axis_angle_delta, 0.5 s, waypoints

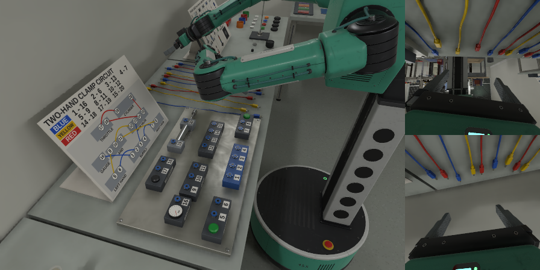R 801 -211 139, 81 -2 -59, 2 100 0, 110. L 399 -61 95, -84 -14 -52, 6 -98 17, 110. Base. Camera 274 991 684, 23 -73 -65, -96 -29 -1

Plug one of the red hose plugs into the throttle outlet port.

right position: 0.0 0.0 0.0; rotation: -0.97 -0.16 0.17 0.1
left position: -1.0 -2.2 -1.4; rotation: 0.85 -0.36 -0.38 11.5
base: 0.0 0.0 0.0
